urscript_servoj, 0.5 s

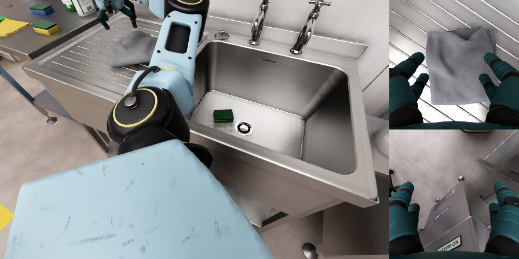R joints 145 54 -126 109 -59 91 136, 418 -242 1033, 0 0 -100, 0 100 0, 112, tips 19 -66 131, 19 66 131, -19 66 131, -19 -66 131. L joints 105 54 67 73 109 84 -140, 59 828 1022, 10 49 -86, 98 -21 0, 86, tips 19 51 132, 19 -51 132, -19 -49 132, -19 50 131. Torso joints 607. Camera 77 71 1298, 20 56 -80, 94 -34 0
servoj([2.5233, 0.9405, -2.1971, 1.9082, -1.0266, 1.5953, 2.3718]) # right
rq_move(0) # right
set_thumb([0.019, -0.066, 0.131]) # right
set_index([0.019, 0.066, 0.131]) # right
set_middle([-0.019, 0.066, 0.131]) # right
set_ring([-0.019, -0.066, 0.131]) # right
servoj([1.8256, 0.9479, 1.1625, 1.2757, 1.8943, 1.4655, -2.4434]) # left
rq_move(59) # left
set_thumb([0.019, 0.051, 0.132]) # left
set_index([0.019, -0.051, 0.132]) # left
set_middle([-0.019, -0.049, 0.132]) # left
set_ring([-0.019, 0.050, 0.131]) # left
set_torso([0.607])

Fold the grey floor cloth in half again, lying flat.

servoj([1.8531, 0.9999, 1.2126, 1.2066, 1.9849, 1.3372, -2.4224]) # left
rq_move(121) # left
set_thumb([0.019, 0.038, 0.131]) # left
set_index([0.019, -0.035, 0.131]) # left
set_middle([-0.019, -0.039, 0.131]) # left
set_ring([-0.019, 0.038, 0.131]) # left
